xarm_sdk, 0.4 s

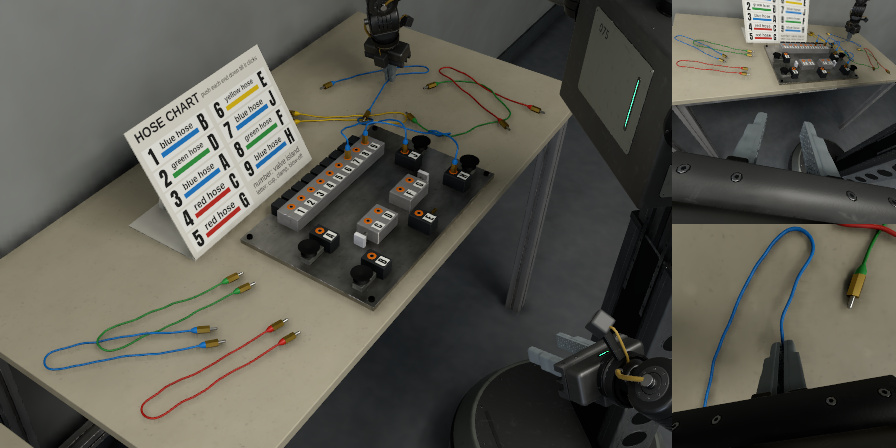R 322 -747 35, -20 -23 -95, -76 65 0, 3. L 385 436 329, 30 -81 -50, -94 -34 0, 40. Base. Camera 825 1119 1232, -14 -73 -67, -98 18 1
right.set_servo_cartesian([321.8, -746.5, 35.3, -179.8, -17.8, -130.7])
right.set_gripper_position(20)
left.set_servo_cartesian([385.4, 435.5, 329.1, -179.7, -60.0, -70.4])
left.set_gripper_position(313)
base.move(0.0, 0.0, 0.0)

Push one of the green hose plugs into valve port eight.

right.set_servo_cartesian([319.0, -757.7, 35.7, -179.8, -17.8, -130.7])
right.set_gripper_position(0)
left.set_servo_cartesian([385.3, 435.7, 329.1, -179.7, -60.0, -70.4])
